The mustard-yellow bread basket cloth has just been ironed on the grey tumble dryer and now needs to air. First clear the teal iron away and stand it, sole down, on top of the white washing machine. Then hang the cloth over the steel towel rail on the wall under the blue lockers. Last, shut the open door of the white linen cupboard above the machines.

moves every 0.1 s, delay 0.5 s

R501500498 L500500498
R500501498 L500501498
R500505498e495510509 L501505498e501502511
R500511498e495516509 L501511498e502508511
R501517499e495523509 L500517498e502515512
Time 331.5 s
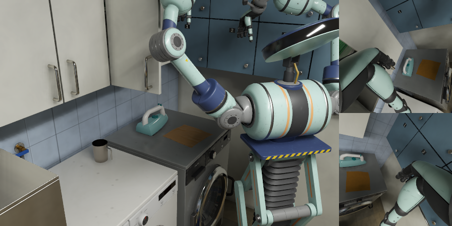C522 R583554608500600500479500598096t515488623i521606624m504606625r487607622e668529573 L513532574499600501522501402096t515512623i521394624m504394625r487393622e497542493

R500520499e495526509 L500520498e501518512
R500525498e496527510 L500525498e499521510
R500525498e496527510 L501525498e499520510
R500523498e496526510 L501523498e500519510
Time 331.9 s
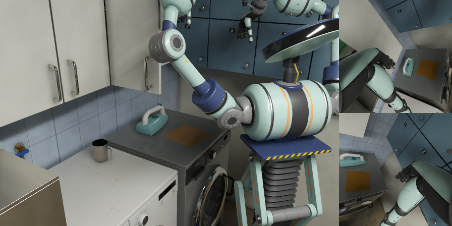C522 R583556607500600500479500598096t515488623i521606624m504606625r487607622e668530573 L513533574499600501522501402096t515512623i521394624m504394625r487393622e496543493

R501519498e495525509 L501520498e502517511
R501518498e495525509 L501519498e502516511
R501520498e495525509 L501520498e501517511
R500520498e495525509 L500519499e501517511
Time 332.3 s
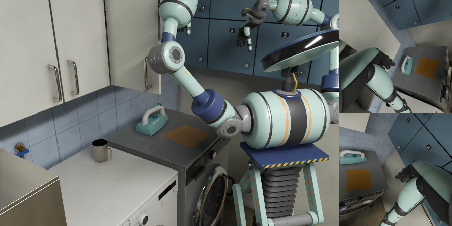C522 R583566608500600500479500598096t515488623i521606624m504606625r487607622e668538573 L513544574499600500522501402096t515512623i521394624m504394625r487393622e496552493

R500520498e495525508 L500520499e501517511
R500520498e495525508 L500520498e501517511
R500521498e495525509 L501520498e501518510
R500520498e495525509 L501520498e501517510
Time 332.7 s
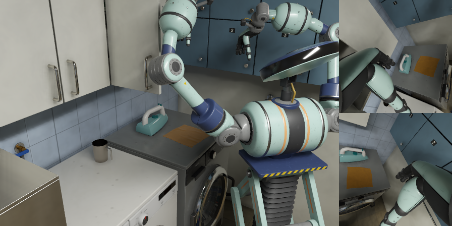C522 R583575608500600500479500598096t515488623i521606624m504606625r487607622e669548573 L513553574499600501522501402096t515512623i521394624m504394625r487393622e496562493

R501519498e495525508 L501520498e501517510
R501520499e495525508 L500520498e501518511
R500521499e495525508 L500520498e501518511
R500520498e495525509 L500521499e501518510
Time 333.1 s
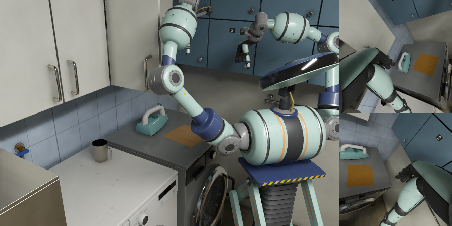C522 R583585607500600500479500598096t515488623i521606624m504606625r487607622e669557573 L513562574500600501522501402096t515512623i521394624m504394625r487393622e496571493

R500519498e495525509 L501520499e501517510
R501517498e495524508 L501517498e502516511
R501513499e494523506 L501512498e505513512
R500507498e494516507 L501507498e504507511
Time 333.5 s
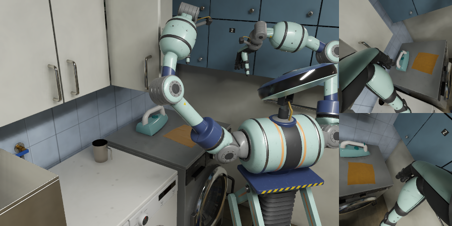C522 R583594608500600500479500598096t515488623i521606624m504606625r487607622e669566573 L513571574499600501522501402096t515512623i521394624m504394625r487393622e496580493

R500502498
hold
hold
hold
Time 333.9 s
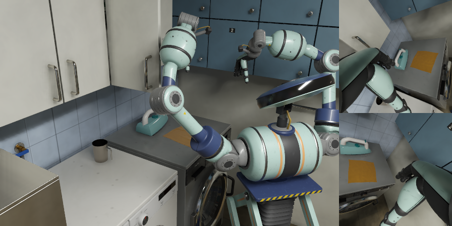C522 R583602607500600500479500598096t515488623i521606624m504606625r487607622e668575573 L513579574500600501522501402096t515512623i521394624m504394625r487393622e496588493

hold
L503507494502504499500
L506514488505509499500r500501500
L510524479508516497500
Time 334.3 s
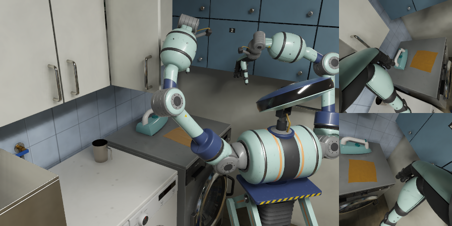C522 R583603607500600500479500598096t515488623i521606624m504606625r487607622e668578573 L513580574499600501522501402096t515512623i521394624m504394625r487393622e497591494

L514534471511522496500
L516542465513526494500t500495501i500503501m500502500
L516545463513529493500t500499500i500501500m500501500r500501500
L515546462513530492500t500496501i500503501m500503500
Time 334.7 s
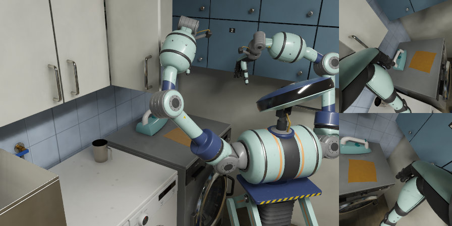C522 R583603608499600500479500598096t515488623i521606624m504606625r487607622e668578573 L514582573500600502518502402096t515512623i521394624m504394625r487393622e496592493

L513544463512528492500t500501500i500501500m500501500r500501500
L509539466510525491500i500500501
L503532470507521491500m500501500r500501500
L494530472504519488500r500501500
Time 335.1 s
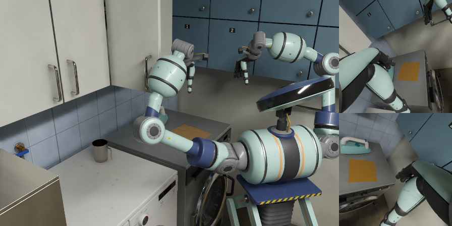C522 R583603607499600500479500598096t515488623i521606624m504606625r487607622e668578573 L520597561510598518486519403096t515509624i521396625m504395625r487394622e480613487

L486531473502518485500t500499500i500501500r500501500e504571534
L480526481500514485500m500501500r500501500
L476519492498508488500t500498501m500502500r500501500
L466516508495502487500t500497501i500496499m500501500r500502500
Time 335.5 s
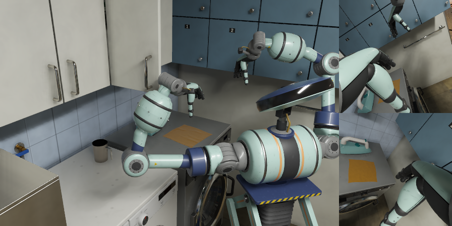C522 R583603607500600500479500598096t515488623i521606624m504606625r487607622e668578573 L525615547530592527454538420096t515510624i521396625m504396625r488395622e466648494

L456517522492498486500t500492502i500498500m500502501r500502500
L460515526493496489500t500499500i500498499m500501500
L471510524495494493500t500499500i500499500m500501500r500502500
L474507532495491495500t500493501i500504501m500504500
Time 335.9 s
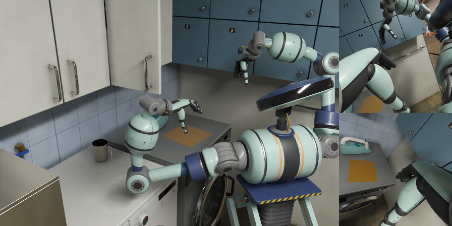C522 R583603607500600500479500598096t515488623i521606624m504606625r487607622e668577573 L520626538553582520447551432095t515509624i521401626m504397625r488397622e467677508

L472507542494488495500t500501500i500502500m500501500
L475507539495489496500t500498500i500503500
L481506532496491498500t500505499i500498499m500500499r500501500
L482506537497489498500i500499500
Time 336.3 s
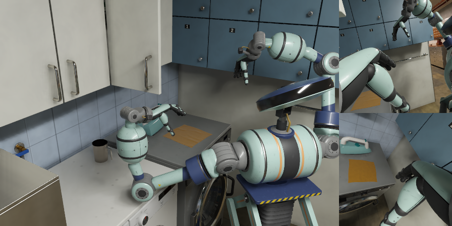C522 R583603608500600500479500598096t515488623i521606624m504606625r487607622e668577573 L504632547567573515458554427090t515504625i521399626m504399626r488399622e471690512

L479508548496485498500t500496501i500503501m500503500r500502500e496491497
L478510554496483499500t500499500i500502500m500501501e495489497
L479512556497483500500t500497500i500502500m500502500e494486499
L485510545498486500500t500504499i500497499m500499500
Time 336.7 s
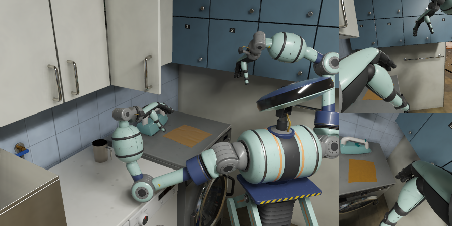C522 R583603607500600500479500598096t515488623i521606624m504606625r487607622e668577573 L493635563569569519473550418086t515503625i521402626m504401625r488400622e472691512

L490507534499489501500t500501499i500500499m500501500r500501500
L491507537499487502500t500498500i500502500m500501500
L489510548499484502500t500501500i500501500r500501500
L489514554499483503500t500501500i500501500
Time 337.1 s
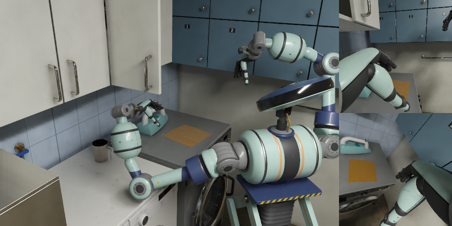C522 R583603607499600500479500598096t515488623i521606624m504606625r487607622e668578573 L484639584566569529492545411084t515502626i521403626m504403625r488402621e471688511

L490514552500483504500t500496500i500503500m500501500r500501500
L492512544501485505500t500501499i500501500
L495510536501487505500t500499499r500502500
L496512541501485506500t500499500i500502500m500502500r500501500
